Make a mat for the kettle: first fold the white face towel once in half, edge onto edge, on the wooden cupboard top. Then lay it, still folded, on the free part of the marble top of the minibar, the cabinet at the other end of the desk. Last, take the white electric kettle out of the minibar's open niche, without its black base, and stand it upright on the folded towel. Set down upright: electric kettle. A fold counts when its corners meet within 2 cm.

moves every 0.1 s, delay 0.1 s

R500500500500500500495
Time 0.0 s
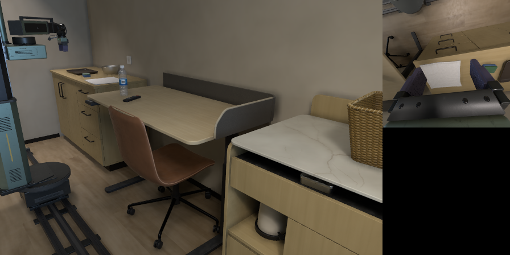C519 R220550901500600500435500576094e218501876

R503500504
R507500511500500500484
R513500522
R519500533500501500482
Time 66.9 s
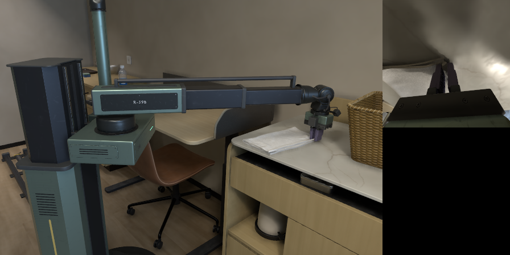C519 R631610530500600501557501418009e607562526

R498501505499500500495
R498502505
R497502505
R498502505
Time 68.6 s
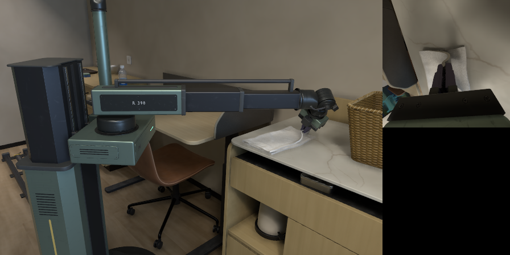C519 R621601538497579561556552436003e598562508

R476471514521497508500
R482479513515497508500
R499500507499497506500
R516520501484497504500
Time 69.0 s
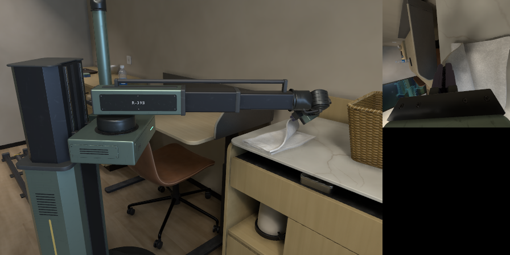C519 R611590544487557581551574456003e594562506

R523527496479497501500
R522525492479498499500
R516518493483499498500
R510511496489500498500
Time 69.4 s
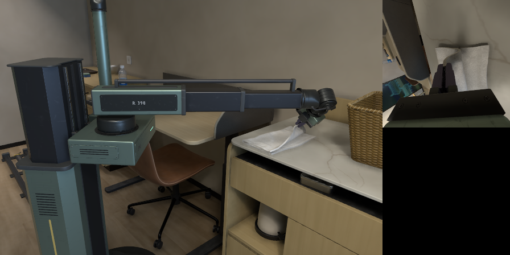C519 R620600542483577561552560439003e604562512

R505505497494500499500
hold
R500501500
hold
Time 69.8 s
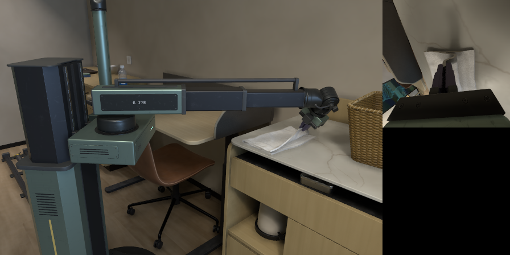C519 R622602541484582555552554434003e605562513

hold
hold
R503503498497500499500
R506506496494500499500
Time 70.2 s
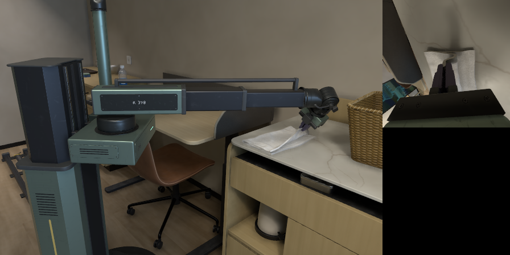C519 R623602541484583554553553434003e605562514

R509509495491500498500
R511510494488500497500
R511510493487500498500
R511509494488500498500
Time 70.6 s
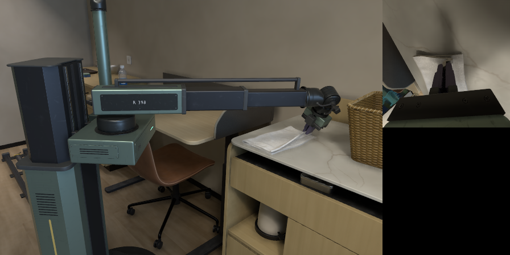C519 R627606538487591540554540426003e609562517

R508506495491500498500
R505504497494500498525
R503502498
hold
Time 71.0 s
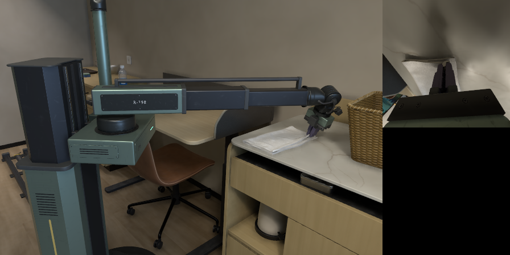C519 R630608537489594531555532423003e610562520

hold
hold
hold
hold
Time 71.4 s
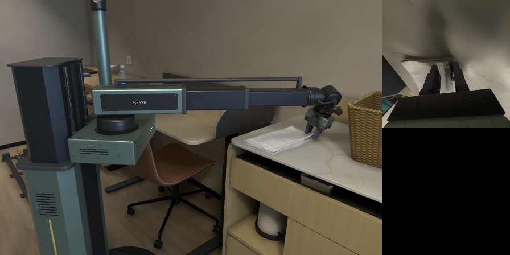C519 R630608537489595531555532423028e610562520

hold
R500498500
R500492500e500492500
R500486500e500486500
R500484500e500484500
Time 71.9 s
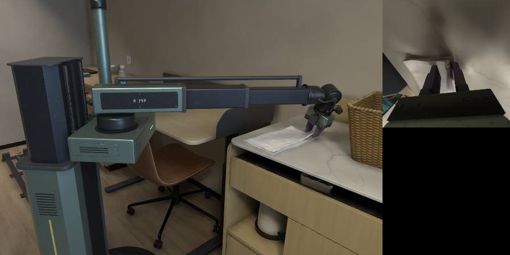C519 R630605537489594531555532423028e610559520

R500489500e500489500
hold
R500500500
hold
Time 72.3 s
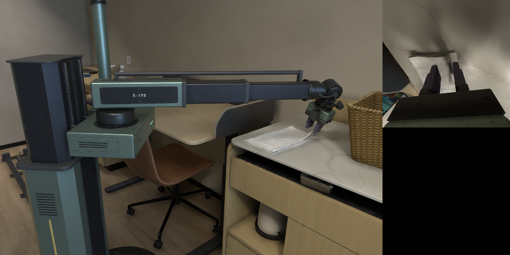C519 R630602537489595531555532423028e610556520

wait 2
R500503500e500503500
R500509500e500509500
R500511500e500511500
R500507500e500507500
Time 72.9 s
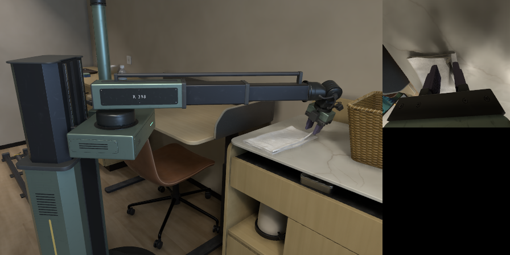C519 R630604537489594531555532423028e610558520

hold
hold
R502501498497500500500
R504503495495500499500
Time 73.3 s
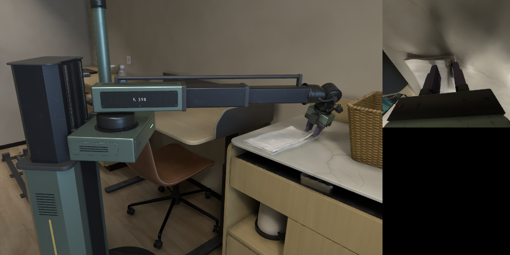C519 R630605537489594531555532423028e610559520

R505504493493500497500
R506505491491500496500
R507504490489500496500
R508503490489500497500
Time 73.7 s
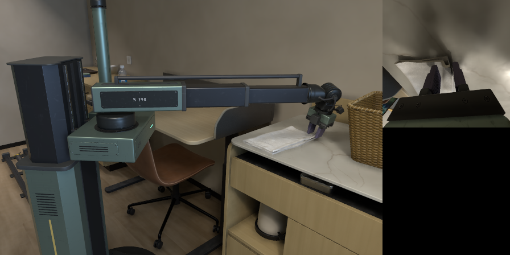C519 R632607533493598519556519419028e611559522

R507502491490500496500
R507502491490500496500
R505501492492500497500
R504501495495500498500
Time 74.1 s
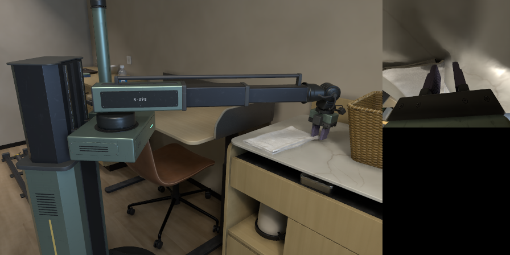C519 R635608529498600505557505418028e611559524

R502501497497500499500
R501500499
hold
hold
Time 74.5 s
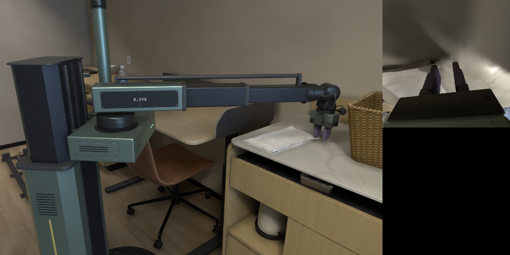C519 R636608528500600500557500418028e612560525

R500498500
R500492500e500492500
R500487500e500487500
R500487500e500487500
R500492500e500492500
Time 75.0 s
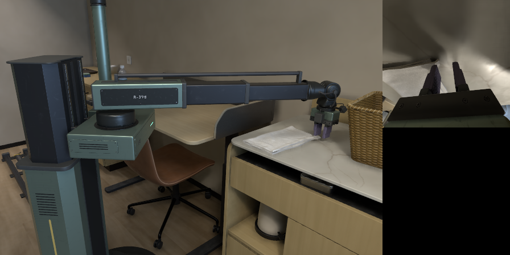C519 R636605528500600500557500418028e612556525

R500498500
hold
hold
hold
R498500499503499496504
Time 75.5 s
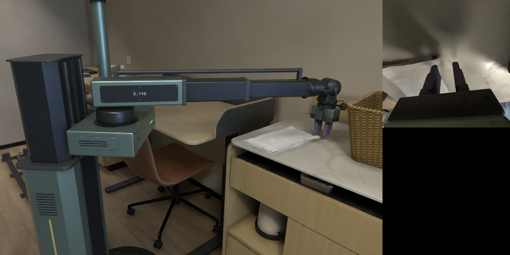C519 R636603528500600500557500418028e612554525

R496499499508499491513
R492496497513498485500
R489491496517497479523
R485484494519497476500
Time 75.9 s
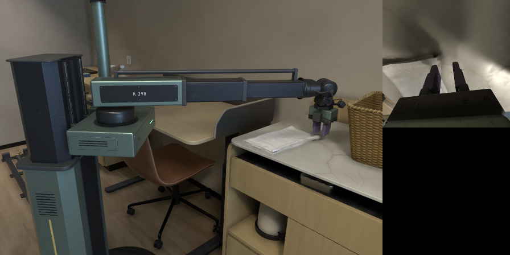C519 R635603527513599511558502419028e604554520

R480478491520498475518
R471474485519498476500
R462470480518497477510
R458467478518497477500
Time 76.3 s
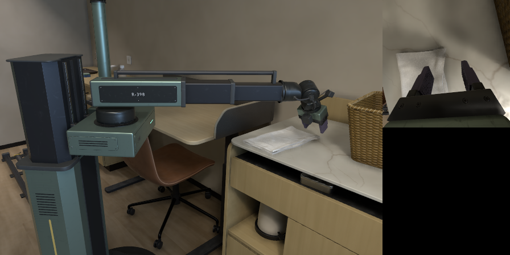C519 R626594523545581538562503422060e579554504

R456463477518497478508
R456460476518497478500
R456459476517498478505
R456461475516498480500
